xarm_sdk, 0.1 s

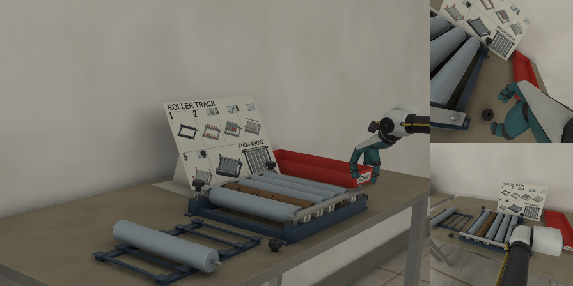R 416 -694 83, 0 0 -100, 86 -52 0, 50, tips 15 15 124, 24 79 125, 7 79 125, -10 39 65, -22 39 59. Base. Camera 101 1214 532, 38 -90 -19, -92 -40 5
arm.set_servo_cartesian([416.2, -693.9, 82.9, 180.0, -0.2, 58.8])
arm.set_gripper_position(439)
arm.move_thumb(15.0, 14.7, 124.4)
arm.move_index(23.6, 79.2, 125.5)
arm.move_middle(6.5, 79.2, 125.5)
arm.move_ring(-9.9, 39.4, 64.9)
arm.move_little(-21.5, 39.3, 59.3)
base.move(0.0, 0.0, 0.0)

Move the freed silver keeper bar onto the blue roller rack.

arm.set_servo_cartesian([417.7, -692.4, 86.8, 180.0, -0.2, 58.3])
arm.set_gripper_position(381)
arm.move_thumb(15.0, 19.7, 124.4)
arm.move_index(23.6, 74.2, 125.5)
arm.move_middle(6.5, 74.2, 125.5)
arm.move_ring(-9.9, 40.4, 65.9)
arm.move_little(-21.0, 39.1, 59.3)
base.move(0.0, 0.2, 0.0)
